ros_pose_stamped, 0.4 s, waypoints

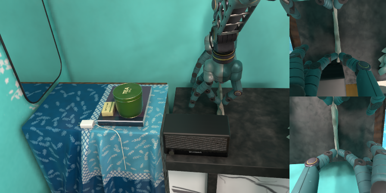R 348 -755 1066, 0 19 -98, 100 -6 -1, 0, tips 0 -17 233, 37 124 232, 0 11 236, -37 124 233. L 348 -561 1066, -3 -21 -98, -99 10 1, 0, tips 0 17 233, 37 -124 233, 0 -11 236, -37 -124 232. Camera 445 443 1770, 20 -81 -56, -98 -17 -10
right_pose: {position: {x: 0.3475, y: -0.7546, z: 1.0661}, orientation: {x: -0.727, y: -0.680, z: -0.066, w: 0.070}}
right_gripper: {position: 0.0000}
right_thumb: {thumb_x: 0.0000, thumb_y: -0.0169, thumb_z: 0.2332}
right_index: {index_x: 0.0368, index_y: 0.1236, index_z: 0.2321}
right_middle: {middle_x: 0.0000, middle_y: 0.0106, middle_z: 0.2362}
right_ring: {ring_x: -0.0368, ring_y: 0.1241, ring_z: 0.2327}
left_pose: {position: {x: 0.3482, y: -0.5607, z: 1.0659}, orientation: {x: 0.668, y: -0.737, z: 0.065, w: 0.081}}
left_gripper: {position: 0.0000}
left_thumb: {thumb_x: 0.0000, thumb_y: 0.0175, thumb_z: 0.2332}
left_index: {index_x: 0.0368, index_y: -0.1240, index_z: 0.2326}
left_middle: {middle_x: 0.0000, middle_y: -0.0107, middle_z: 0.2361}
left_ring: {ring_x: -0.0368, ring_y: -0.1244, ring_z: 0.2317}

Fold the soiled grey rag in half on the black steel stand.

right_pose: {position: {x: 0.3485, y: -0.7546, z: 1.0503}, orientation: {x: -0.727, y: -0.680, z: -0.066, w: 0.070}}
right_thumb: {thumb_x: 0.0000, thumb_y: -0.0059, thumb_z: 0.2291}
right_index: {index_x: 0.0369, index_y: 0.1237, index_z: 0.2320}
right_middle: {middle_x: 0.0000, middle_y: -0.0046, middle_z: 0.2300}
right_ring: {ring_x: -0.0369, ring_y: 0.1241, ring_z: 0.2328}
left_pose: {position: {x: 0.3443, y: -0.5606, z: 1.0505}, orientation: {x: 0.668, y: -0.737, z: 0.065, w: 0.081}}
left_thumb: {thumb_x: 0.0000, thumb_y: 0.0066, thumb_z: 0.2291}
left_index: {index_x: 0.0369, index_y: -0.1230, index_z: 0.2324}
left_middle: {middle_x: 0.0000, middle_y: 0.0044, middle_z: 0.2300}
left_ring: {ring_x: -0.0369, ring_y: -0.1245, ring_z: 0.2316}
